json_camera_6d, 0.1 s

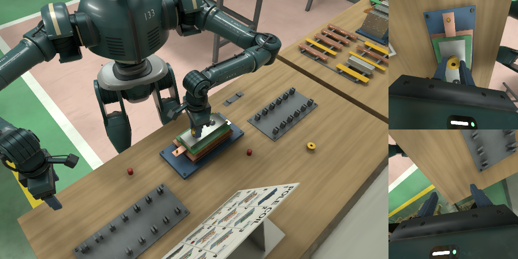R -373 167 774, -1 63 78, 37 72 -58, 78. L 5 3 968, -1 63 78, -38 -72 58, 29. Base. Camera 868, 1 -63 -78
{"right": {"position": [-0.373, 0.167, 0.774], "rotation": [0.928, -0.280, 0.245, 0.372, 0.723, -0.582], "gripper": 0.078}, "left": {"position": [0.005, 0.003, 0.968], "rotation": [-0.925, 0.293, -0.243, -0.380, -0.722, 0.578], "gripper": 0.029}, "base": [0.000, 0.000, 0.000]}

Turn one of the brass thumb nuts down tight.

{"right": {"position": [-0.373, 0.167, 0.774], "rotation": [0.928, -0.280, 0.245, 0.372, 0.723, -0.582], "gripper": 0.078}, "left": {"position": [0.004, 0.004, 0.967], "rotation": [-0.992, -0.105, 0.068, 0.124, -0.769, 0.627], "gripper": 0.021}, "base": [0.000, 0.000, 0.000]}
